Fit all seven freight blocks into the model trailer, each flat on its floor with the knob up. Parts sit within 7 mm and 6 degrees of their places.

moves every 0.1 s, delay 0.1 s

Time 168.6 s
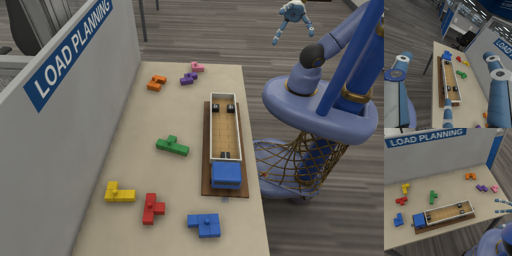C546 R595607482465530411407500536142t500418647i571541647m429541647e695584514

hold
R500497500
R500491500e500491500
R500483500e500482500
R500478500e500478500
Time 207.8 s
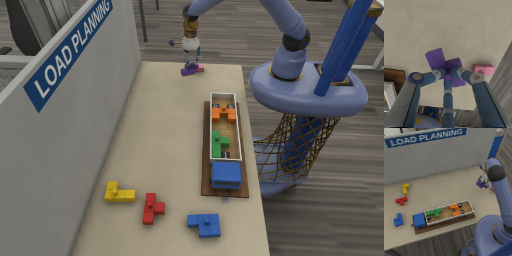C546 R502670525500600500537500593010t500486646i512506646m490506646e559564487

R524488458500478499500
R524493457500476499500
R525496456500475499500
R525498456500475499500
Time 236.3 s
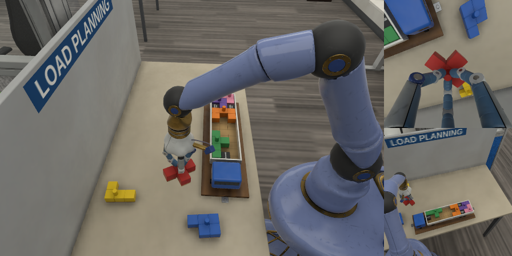C546 R495659363499600499417499444010t500487646i511506646m488506646e563553348

R526499520499534499500
R527500520500534499500
R527500520500534499500
R526500519499534499500
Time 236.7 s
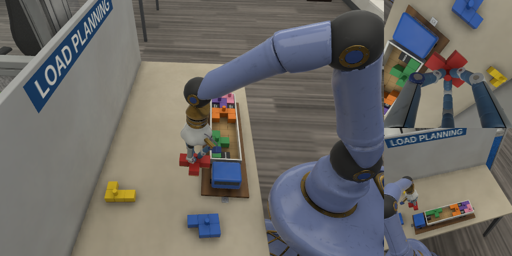C546 R507659372499600499400499495010t500487646i511506646m488506645e569550348

R526500520499535499500
R526499520500535499500
R527499520500534499500
R528500521499534499500
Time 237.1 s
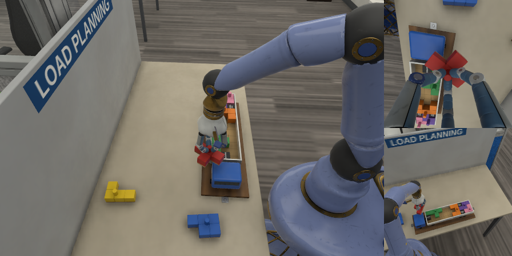C546 R518659381499600498411500547010t500487646i511506646m488506646e575547349

R528500522499534499500
R529501522500534499500
R530502522500534499500m517489489
R530504522500532499500
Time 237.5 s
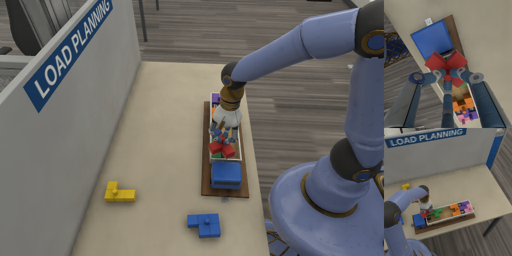C546 R531659390498600498447501585010t500487646i511506646m488506646e581545351

R525509519500525499500e497500502
R519513514500517499500
R510514507500508499500
R504512504
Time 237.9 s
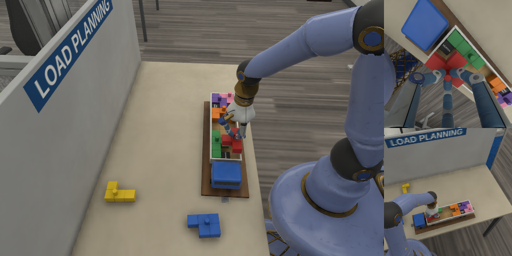C546 R542663398499600498483502599010t500487646i511506646m488506646e580545352

R501507501
hold
hold
hold
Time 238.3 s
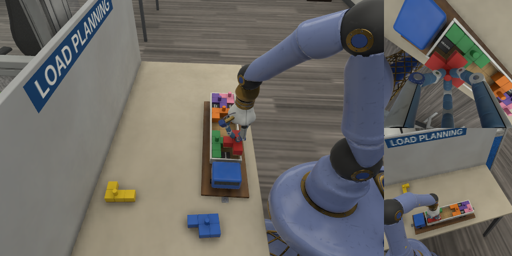C546 R543667399499600498485502599010t500487646i511506646m488506646e578546353

hold
hold
R499499499
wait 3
R499500500
R498501499
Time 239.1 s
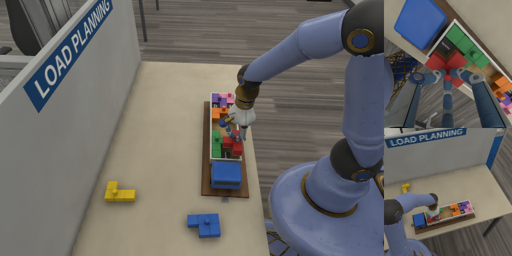C546 R543666398499600498485502599010t500487646i511506646m488506646e578546353

R498501498
R498501498
R498501498
R499503499
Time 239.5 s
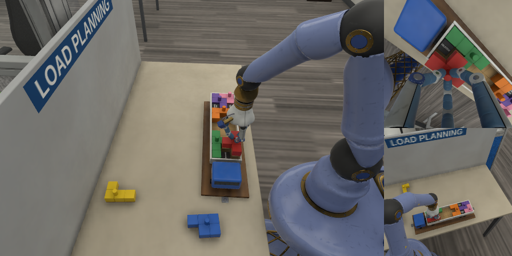C546 R542667398499600498485502599010t500487646i511506646m488506646e577547353

R500505500
R500505500
R500504500
R500504500
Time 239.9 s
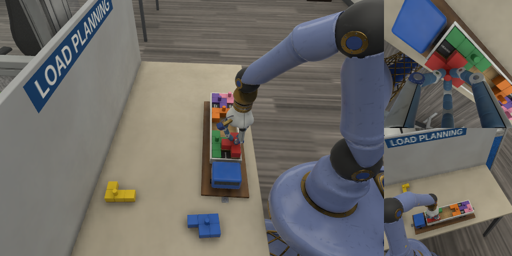C546 R542669397499600498485502599010t500487646i511506646m488506646e575547353

R500505500
R500505500
R500505500
R500505501
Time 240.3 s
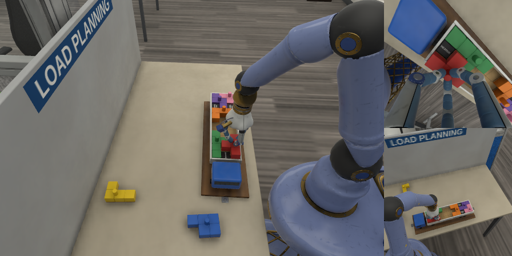C546 R542671397499600498485502599010t500487646i511506646m488506646e574548354

R500504501
R500504500
R500505499
R500505500
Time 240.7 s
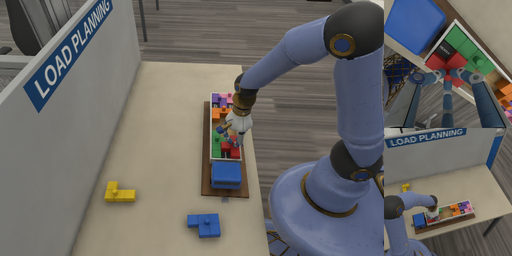C546 R542673398499600498485502599010t500487646i511506646m488506646e572549355

R500505500
R500504500
R500503500
hold
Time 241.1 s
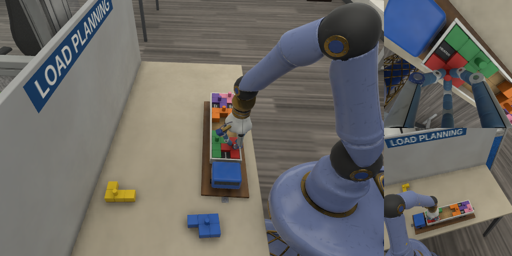C546 R542676397499600498485502599010t500487646i511506646m488506646e570550356

R501500500
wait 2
Rt500508496i490495495m509494495
Rt500501500i499500500m501500500
Rt500499500i501500500m499500500
Rt500498500i501501500m499501500
R500501500t500498499i502501499m498501499
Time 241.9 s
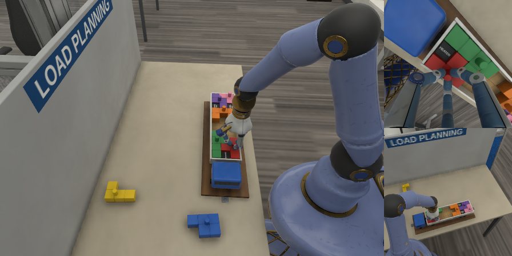C546 R542676397499600498485502599013t500485646i513506647m487507646e570550356

hold
Rt500499500
Ri502501500m499500500
R498492500t500494501i506504501m495503501
R496480498500498500500
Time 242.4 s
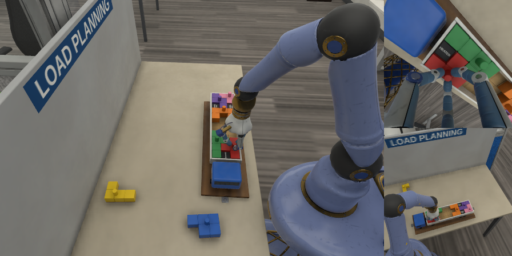C546 R542676397499600498485502599017t500483646i514507646m485508645e570550356

R486476493502493502500m496503501
R470481486504486505500t500498500
R461489482505482507500t500499500
R461494482507482509500
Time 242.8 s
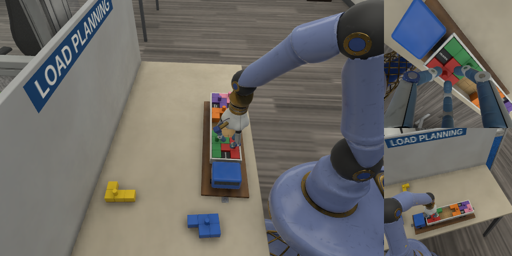C546 R535668394495600501474498596028t500478647i520511647m481511646e576547352

R463497483508483512500
R465499483509484514500
R465500484509484514500
R463500483508483512500
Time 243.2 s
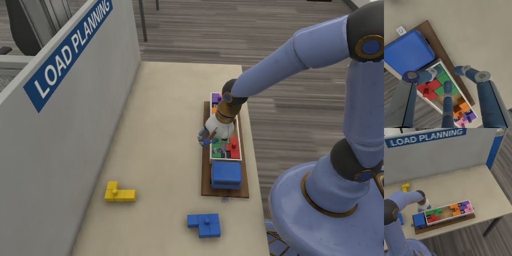C546 R518666387478597509451481585029t500477647i520511647m481511646e577546349

R460501482507482509500
R456502481506481505500
R454503480505480502500
R453504479505480501500
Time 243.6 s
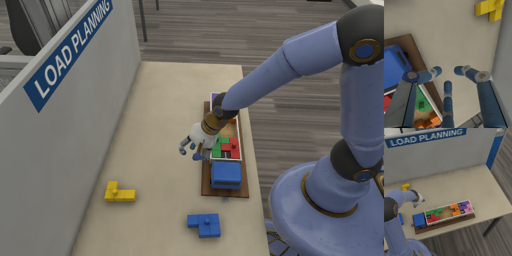C546 R499667380463592512433465566029t500477647i520511647m481511646e571549349

R453506479505481501500
R453507480505483502500
R453507480505483502500
R453508479505484501500
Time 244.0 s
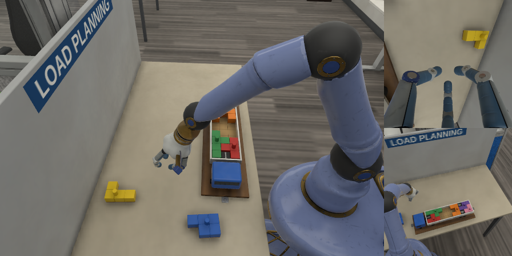C546 R478669371460591508418461542029t500477647i520511647m481511646e559555348

R453509479505485502500
R454510480505486502500
R457510482504488502500
R462510484503491502500
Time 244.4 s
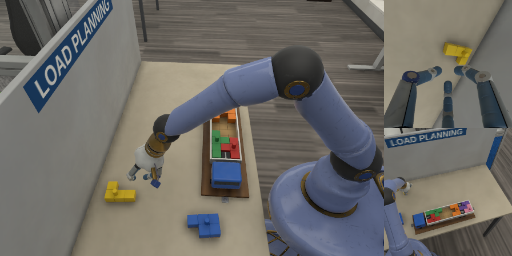C546 R457673361458590505411458519029t500477647i520511647m481511646e546565345

R470508488502493502500
R478506491501495502500
R487503495500497501500
R495502498
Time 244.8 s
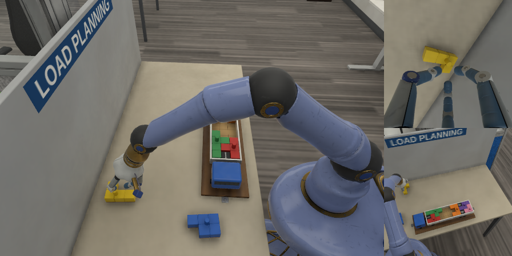C546 R444676356456590504411456507029t500477647i520511647m481511646e538574343

R499500500
hold
hold
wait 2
R501500500
